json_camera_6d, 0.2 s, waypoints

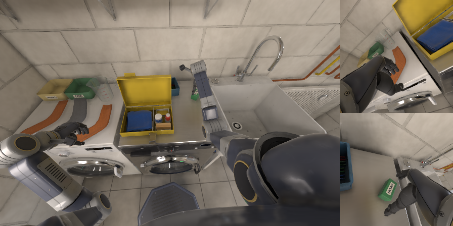R 186 -168 780, -1 62 78, 54 -65 53, 96, tips 15 -12 123, 23 106 124, 6 106 125, -10 40 66, -21 39 60. L -401 114 527, -1 55 84, 11 83 -55, 36, tips 15 -21 124, 21 -72 125, 4 -72 125, -12 -73 122, -28 -75 109. Base. Head -17 51. Camera 597, 0 -62 -78
{"right": {"position": [0.186, -0.168, 0.780], "rotation": [-0.839, -0.429, 0.333, 0.543, -0.654, 0.527], "gripper": 0.096, "thumb": [0.015, -0.012, 0.123], "index": [0.023, 0.106, 0.124], "middle": [0.006, 0.106, 0.125], "ring": [-0.010, 0.040, 0.066], "little": [-0.021, 0.039, 0.060]}, "left": {"position": [-0.401, 0.114, 0.527], "rotation": [0.993, -0.089, 0.074, 0.115, 0.831, -0.545], "gripper": 0.036, "thumb": [0.015, -0.021, 0.124], "index": [0.021, -0.072, 0.125], "middle": [0.004, -0.072, 0.125], "ring": [-0.012, -0.073, 0.122], "little": [-0.028, -0.075, 0.109]}, "base": [0.000, 0.000, 0.000], "head": [-0.297, 0.893]}

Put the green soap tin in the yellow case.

{"right": {"position": [0.193, -0.173, 0.793], "rotation": [-0.817, -0.452, 0.358, 0.576, -0.638, 0.510], "gripper": 0.096, "thumb": [0.015, -0.012, 0.123], "index": [0.023, 0.106, 0.124], "middle": [0.006, 0.106, 0.125], "ring": [-0.010, 0.041, 0.066], "little": [-0.021, 0.039, 0.060]}, "left": {"position": [-0.401, 0.114, 0.527], "rotation": [0.993, -0.089, 0.074, 0.115, 0.831, -0.545], "gripper": 0.036, "thumb": [0.015, -0.021, 0.124], "index": [0.021, -0.072, 0.125], "middle": [0.004, -0.072, 0.125], "ring": [-0.012, -0.072, 0.122], "little": [-0.028, -0.074, 0.110]}, "base": [0.000, 0.000, 0.000], "head": [-0.299, 0.893]}
